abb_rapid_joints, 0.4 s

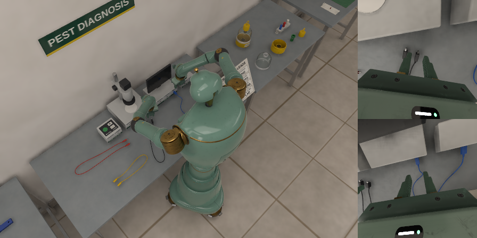R joints 84 38 -115 87 91 -63 75, 506 -232 159, 19 0 -98, 0 -100 0, 31. L joints 64 9 -99 59 87 -71 56, 491 52 71, 9 -4 -99, -38 -93 0, 30. Torso joints 478. Base. Camera -465 669 1854, 38 -36 -85, -68 -73 0
T_ROB_R: MoveAbsJ [83.9,37.7,-114.6,87.1,90.7,-63.3,75.4], vmax, fine, tool0;
T_ROB_R: g_MoveTo 30.8;
T_ROB_L: MoveAbsJ [64.0,8.9,-99.1,59.4,87.0,-70.8,56.2], vmax, fine, tool0;
T_ROB_L: g_MoveTo 29.8;
Set_torso [478.1];
Set_base [0.0,0.0,0.0];

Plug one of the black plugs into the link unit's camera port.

T_ROB_R: MoveAbsJ [86.0,39.3,-114.6,90.4,97.1,-67.9,74.8], vmax, fine, tool0;
T_ROB_L: MoveAbsJ [63.6,8.3,-99.1,58.4,86.5,-70.3,52.9], vmax, fine, tool0;
T_ROB_L: g_MoveTo 34.4;
Set_base [0.0,0.1,0.0];
